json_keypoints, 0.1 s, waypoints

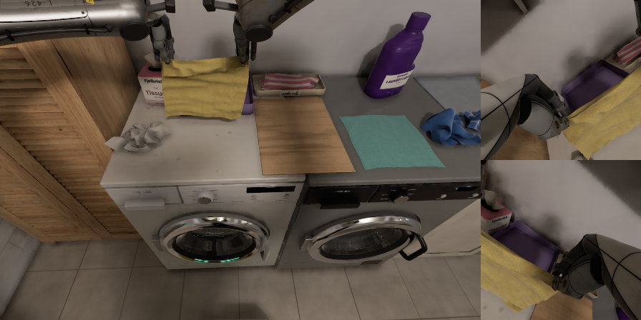R 759 -6 255, 6 0 -100, 100 2 6, 0, tips 18 44 134, 26 57 135, 6 57 135, -11 52 131. L 755 201 253, 5 0 -100, -100 1 -5, 0, tips 18 -47 132, 25 -61 135, 6 -60 135, -11 -56 131. Base. Head 0 49. Camera 135 2 548, 66 0 -76, 0 -100 0
{"right": {"points": [751.8, -6.3, 375.2, 748.7, -6.2, 254.9, 768.7, -5.8, 256.0], "thumb": [17.5, 44.5, 134.0], "index": [25.8, 57.3, 135.4], "middle": [6.5, 56.8, 135.3], "ring": [-11.2, 51.7, 131.4]}, "left": {"points": [749.1, 200.9, 372.9, 745.5, 200.7, 252.6, 765.4, 200.5, 253.6], "thumb": [18.0, -46.6, 132.4], "index": [24.8, -60.7, 135.4], "middle": [6.0, -59.8, 134.6], "ring": [-11.1, -55.5, 131.5]}, "base": [0.0, 0.0, 0.000], "head": [0.000, 0.851]}

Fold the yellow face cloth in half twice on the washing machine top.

{"right": {"points": [775.2, -6.6, 379.1, 781.8, -5.9, 258.9, 801.6, -5.8, 261.6], "thumb": [19.7, 63.0, 126.7], "index": [23.0, 47.3, 130.5], "middle": [6.1, 51.5, 132.9], "ring": [-11.2, 52.1, 131.4]}, "left": {"points": [771.4, 199.7, 379.3, 777.4, 199.5, 259.1, 797.2, 199.5, 261.7], "thumb": [19.0, -60.2, 126.3], "index": [23.5, -50.2, 131.5], "middle": [6.5, -56.0, 132.4], "ring": [-11.1, -56.0, 131.5]}, "base": [0.3, 0.0, 0.000], "head": [0.006, 0.858]}
